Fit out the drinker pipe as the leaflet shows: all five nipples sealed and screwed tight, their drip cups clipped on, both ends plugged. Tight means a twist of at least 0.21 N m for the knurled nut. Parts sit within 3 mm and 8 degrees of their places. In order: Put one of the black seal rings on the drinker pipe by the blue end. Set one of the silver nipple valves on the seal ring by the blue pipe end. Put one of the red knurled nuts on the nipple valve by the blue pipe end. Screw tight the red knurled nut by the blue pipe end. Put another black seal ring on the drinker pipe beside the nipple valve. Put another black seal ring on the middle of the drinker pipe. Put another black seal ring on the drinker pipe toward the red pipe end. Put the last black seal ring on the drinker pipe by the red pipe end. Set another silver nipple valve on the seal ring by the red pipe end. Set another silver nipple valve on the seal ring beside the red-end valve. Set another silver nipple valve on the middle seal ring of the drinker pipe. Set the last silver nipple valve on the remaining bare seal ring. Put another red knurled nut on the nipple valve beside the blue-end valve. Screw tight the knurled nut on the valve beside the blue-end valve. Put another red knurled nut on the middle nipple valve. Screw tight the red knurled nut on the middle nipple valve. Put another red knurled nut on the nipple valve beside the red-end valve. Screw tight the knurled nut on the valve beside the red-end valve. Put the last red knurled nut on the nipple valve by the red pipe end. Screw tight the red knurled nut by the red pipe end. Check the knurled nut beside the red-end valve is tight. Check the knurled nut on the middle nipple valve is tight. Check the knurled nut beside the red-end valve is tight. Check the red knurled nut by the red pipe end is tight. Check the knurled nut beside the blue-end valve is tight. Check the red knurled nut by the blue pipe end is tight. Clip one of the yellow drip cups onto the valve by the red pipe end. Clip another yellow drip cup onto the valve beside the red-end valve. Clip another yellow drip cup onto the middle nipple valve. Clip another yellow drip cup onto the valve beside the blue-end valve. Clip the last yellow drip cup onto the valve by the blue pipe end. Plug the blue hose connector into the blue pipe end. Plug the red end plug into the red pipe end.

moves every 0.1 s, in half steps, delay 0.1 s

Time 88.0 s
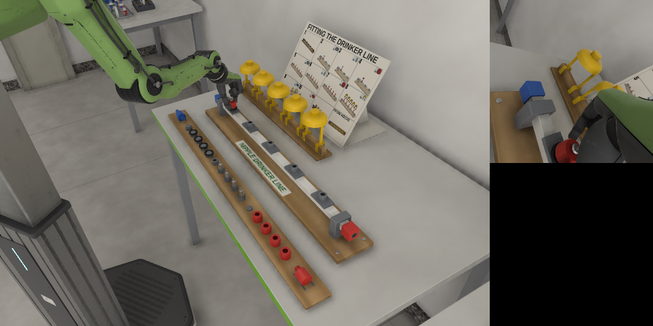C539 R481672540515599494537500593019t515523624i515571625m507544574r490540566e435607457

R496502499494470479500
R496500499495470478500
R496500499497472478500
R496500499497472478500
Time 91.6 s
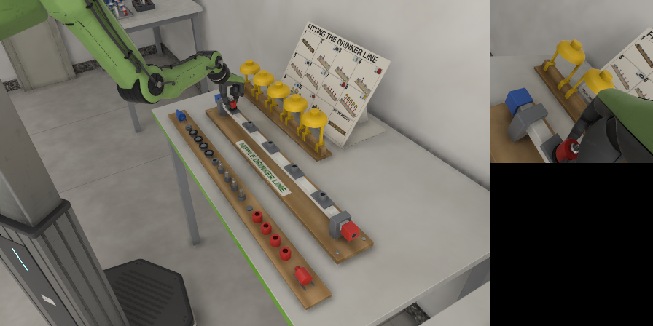C539 R481672540498600501561500579011t514529624i516565625m507545563r490543556e436607456

R503500497512526513500
R501498497515526514500
R501498497515526514500
R501500497515526514500
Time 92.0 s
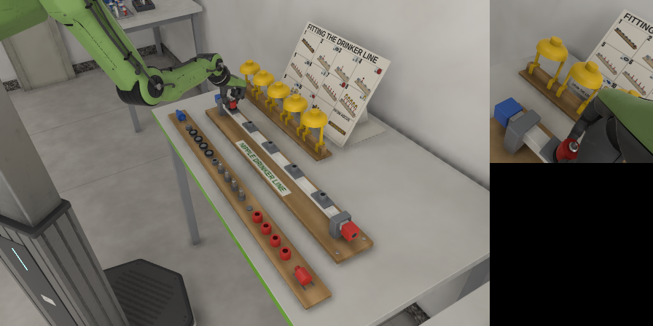C539 R481672540490599511574500567011t515529624i516565625m507545563r490543556e436607454

R501500497516524512500
R501500496518524511500
R499500496519524513500
R499500496521522512500
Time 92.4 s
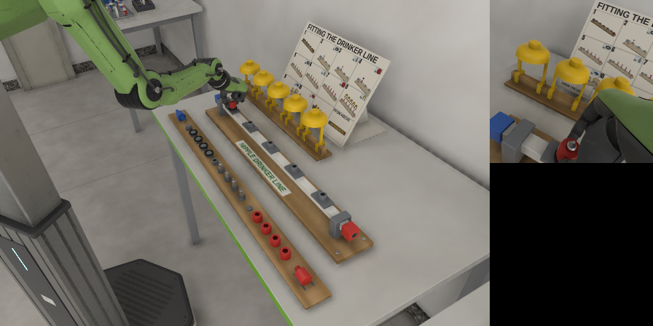C539 R481672540484595525585500553011t515529624i516565625m507545563r490543556e436608451

R499500496520520511500
R499500496519516509500
R499500498517514507500
hold
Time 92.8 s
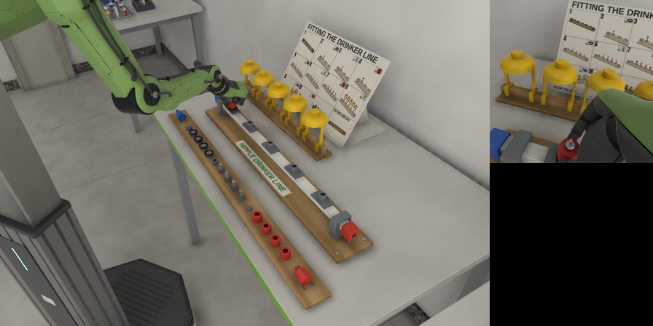C539 R481672540482590540591500541011t515529624i516565625m507545563r490543556e435609447

hold
R500498500
hold
Rt503510498i501490497
Rt501503499i500497499
Rt500499500i500501500
Rt500498500i500502500
Rt500497500i500503500
hold
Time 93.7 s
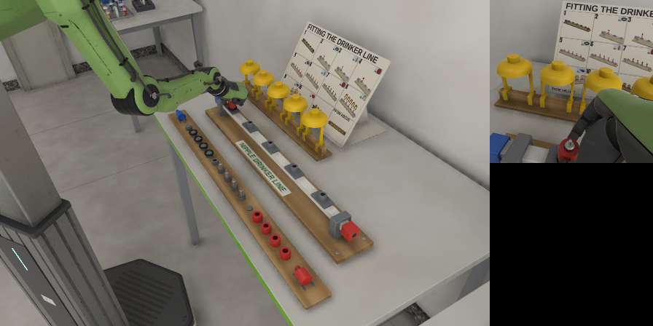C539 R481672540482588543592500539014t515527624i515567625m507545563r490543556e435609446

Ri500502500m500500501r500499501
Rt500499500m500499505r500498505
Rt500498500i500501500m500499506r500497506
R501500502491494497500i500501500m499500506r500498506
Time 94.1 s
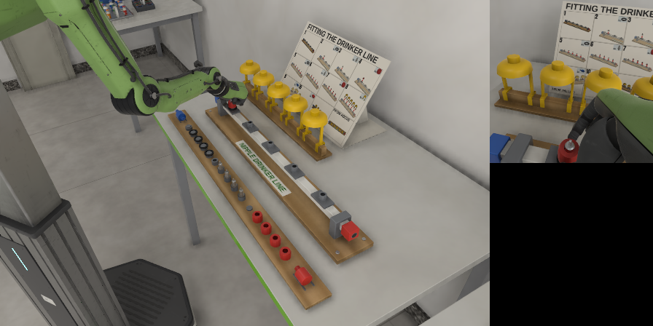C539 R481672540482588543592500539017t515525624i515569625m507545564r490542557e435609446

R499500504482486491500m499500506r500499505
R498498507477478488500t500499501m500500502r500500504
R497500505475476487500m500500502
R497498505477474486500m500500502
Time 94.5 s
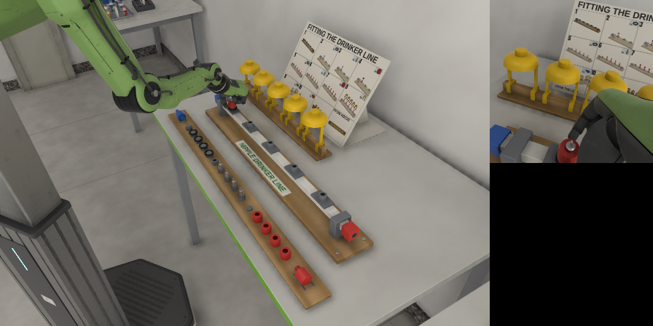C539 R481672540483593532588500547019t515523624i515571625m506544572r490540565e436608449

R497496505479474486500
R497498503481472485500m500500502
R497498505483472484500
R497500505483472484500
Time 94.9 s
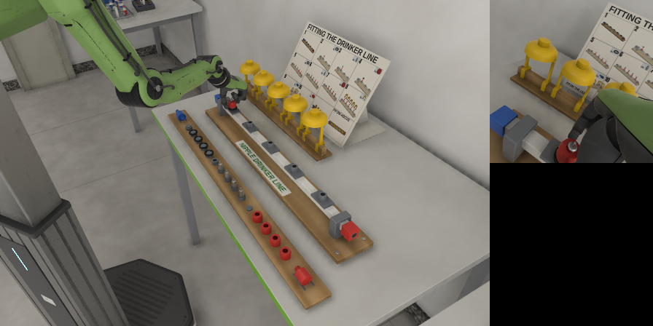C539 R481672540488598515578500563020t515523625i515571625m506544573r490540566e436607453

R497498505485470484500
R497498503486470483500
R496500501486470483500
R496500501486470483500
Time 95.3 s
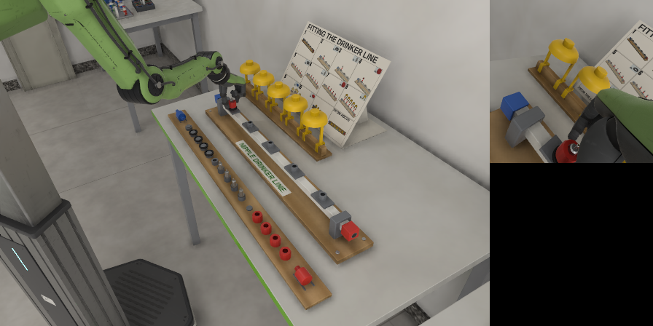C539 R481672540497600502563500578020t515523625i515571625m506544574r490540566e436607456

R494500502488470483500
R494500502490470482500
R494502502492470481500
R496502499492470481500
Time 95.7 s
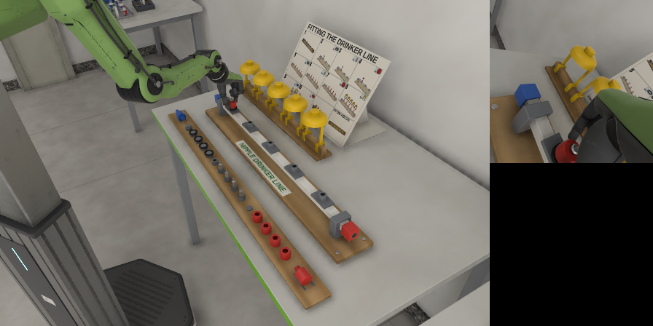C539 R481672540510599495544500590020t515523625i515571625m506544574r490540566e435607457

R496502499492470481500
R496500499494470479500
R496502499495470478500
R496502499497472478500
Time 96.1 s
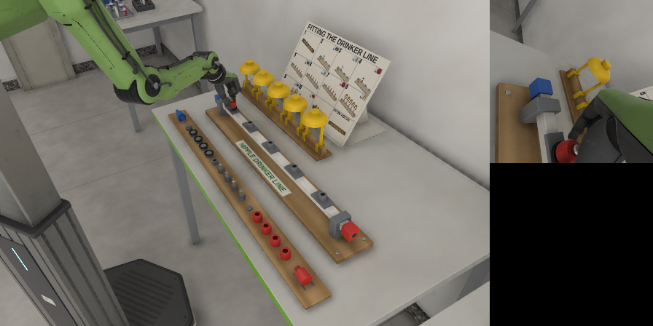C539 R481672540525597493524501597020t515523625i515571625m506544574r490540566e434607456

R496502499497472478500
R495502497499472477500
R495502497499474475500
R495502497499476477500
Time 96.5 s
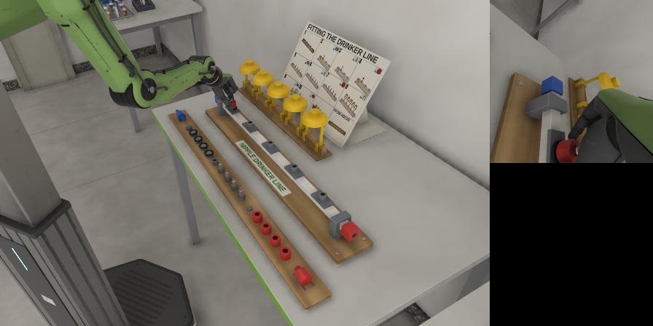C539 R481672540541591498504500600020t515523625i515571625m506544574r490540566e432608453

R496502499500480481500
R497500499500488487500
R500500500501496496500
hold
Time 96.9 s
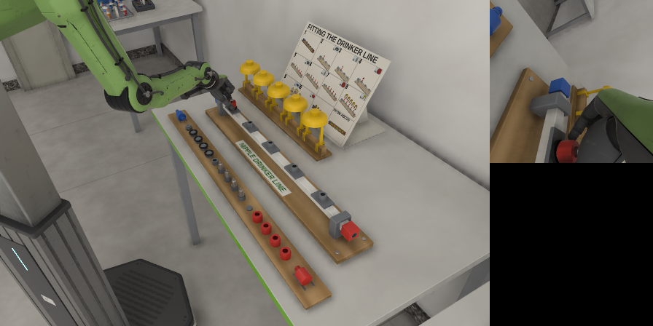C539 R481672540553585505490501599020t515523625i515571625m506544574r490540566e430609451

hold
Rt501505500i500497500
Rt501506500i500496500
Rt500506500i500496500
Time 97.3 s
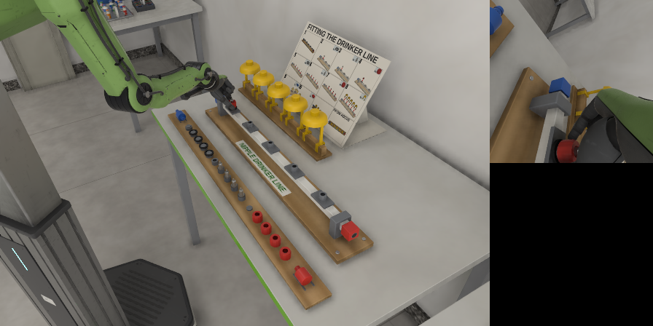C539 R481672540553585505490501599016t515525625i515569625m506544574r490540566e430609451

Rt500505500i500496500
Rt500503499i500498500
R501498502500506506500t501508497i501493498m500500499r500500499
R503498501500514515500t501513496i501488496m500500497r500500497
R503498503500520519500t501515496i501486496
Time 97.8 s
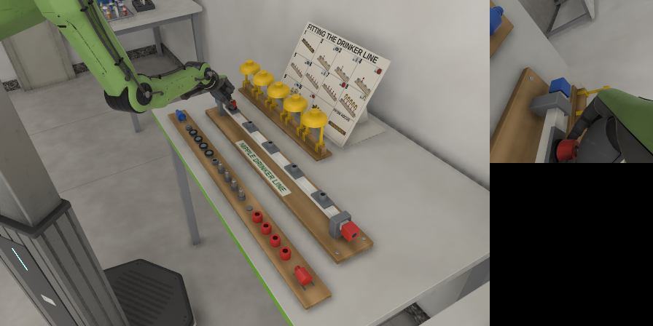C539 R481672540552585504491501600013t515528624i515567625m506544574r490540565e430609451

R503496503500522521500m500500497r500500497
R503496503500524521500i502488497m500500497r500500497
R505498503500524521500m500500497
R505498503502526520500t502514496m500500497r500500497
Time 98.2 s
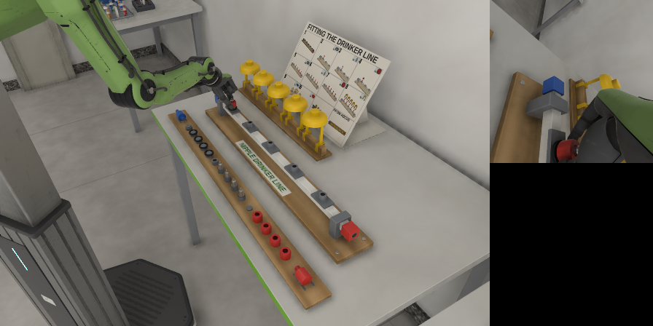C539 R481672540539592497506500600011t515529624i515566625m506544570r490540561e432608454

R504498501504526520500
R504498501504526520500m500500497r500501497
R503498501505526517500
R502498499505526517500m500500497
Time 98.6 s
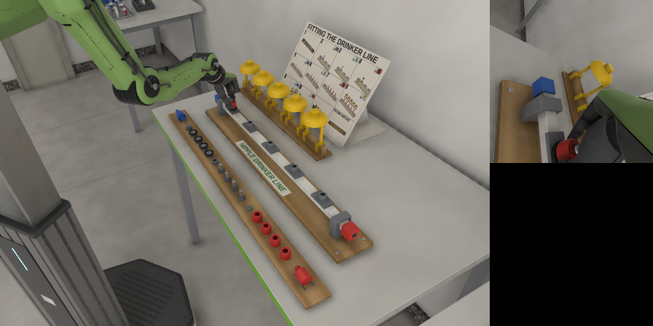C539 R481672540525597493524500597011t515528624i515566625m507544567r490541558e434607456

R502498499505526517500r500501499
R504498499507528517500
R502498499507528517500m500501499r500501499
R504498499509528516500
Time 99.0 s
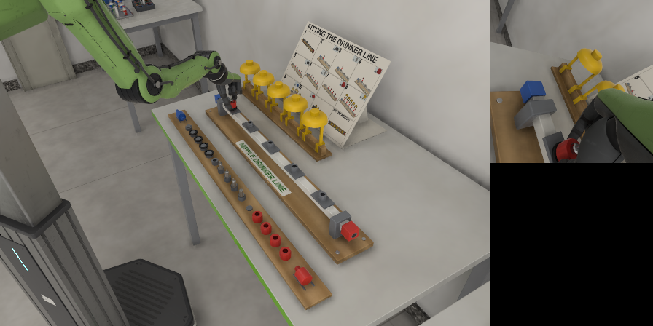C539 R481672540512599494542500591011t515529624i515566625m507544564r490542556e435607456

R504498499509526516500
R504498499510526514500
R504498499510526514500
R502498499511526515500
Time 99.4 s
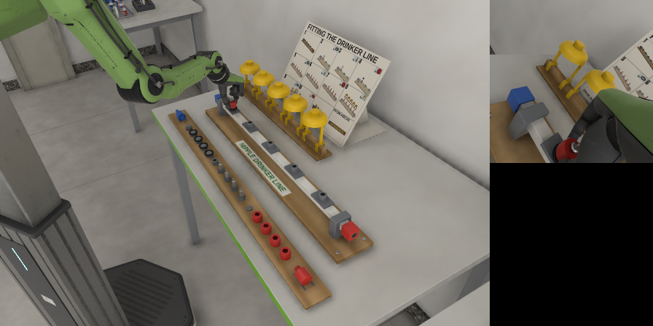C539 R481672540500600500559500581012t515529624i515566625m507545563r490542556e436607456

R502498499513526515500
R504498499514526512500
R504498499514526512500
R504498499515526514500
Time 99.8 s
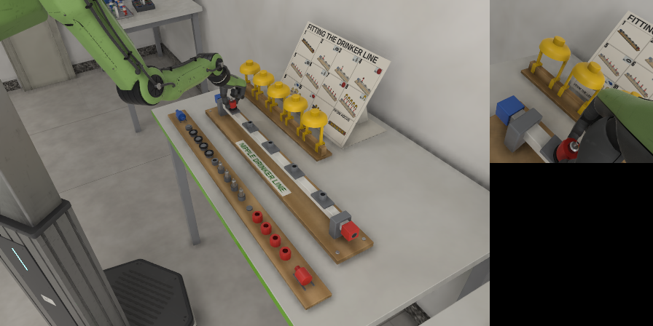C539 R481672540491599510573500569012t515529624i515566625m507545563r490542556e436607454

R502500499517526514500
R501500497519524513500
R501500497520522511500
R501500497520522511500
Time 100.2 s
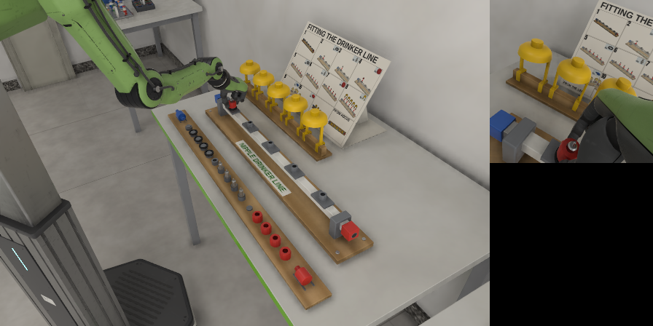C539 R481672540484596523584501554012t514528624i515565625m507545563r490542556e436608451

R501500497520520511500
R501500497519518509500
R501500497517514507500t504515496r500501500
hold
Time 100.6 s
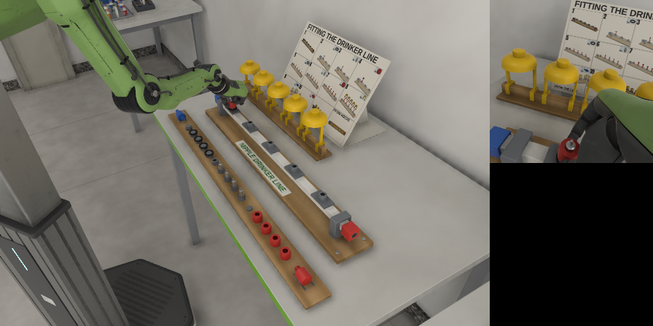C539 R481673540482590539591500542012t514528624i515565625m507545563r490542556e435609448

hold
hold
Rt502507499i501494499
Rt499500500i500500501
Rt500499500i500502500
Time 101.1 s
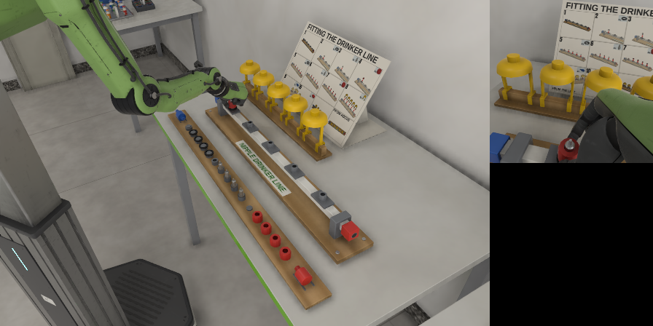C539 R481673540482588543592500539012t514528624i516565625m507545563r490543556e435609447

Rt500498500i500503500
Rt501498499i500504499
Ri500502500
Rt501499500
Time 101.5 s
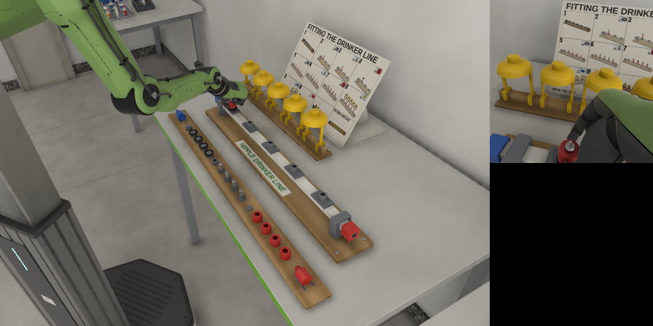C539 R481672540482588543592500539017t514525624i515568625m507545563r490543556e435609447

hold
R500500500496498499500t501499500m500499505r500498504
R498498501487490493500i500501500m500500506r500497506
R497498505480482489500t500499500m500500506r500497507
R497498505476476489500m500500506r500499506
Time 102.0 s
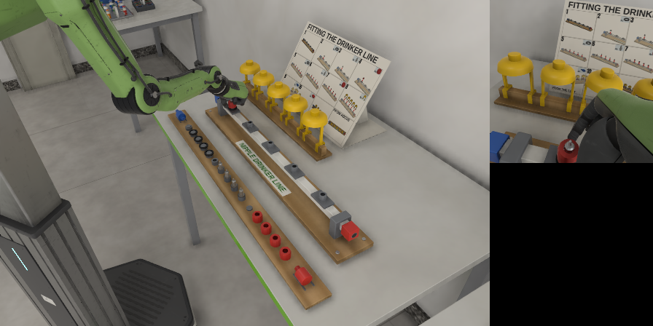C539 R481672540482590539591500542018t515523624i515569625m507544567r490541559e435609447

R497498505477476486500m500499504
R497498505479474486500m500499503
R497500503479472486500r500500501
R497500505481472485500m500500501
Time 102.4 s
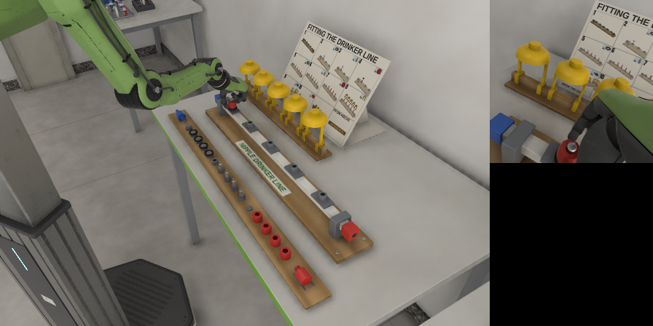C539 R481672540485597521582500557019t515523624i515570625m507543573r490540565e436608452

R497500505483472484500
R497500503483472484500
R497498503485470484500
R497498503486470483500
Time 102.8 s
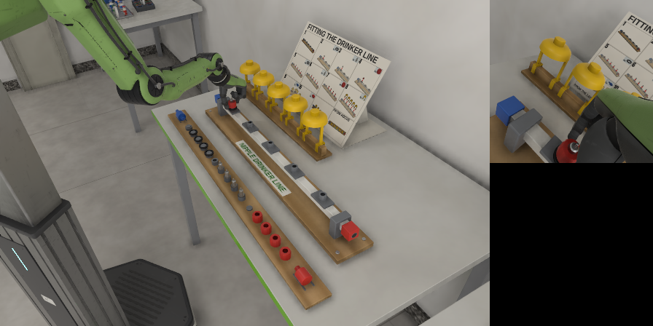C539 R481672540493600506569500572019t515523624i515570625m507543574r490540566e436607455

R496500501488470483500
R496500501488470483500
R494500502488470483500
R494500502490470482500
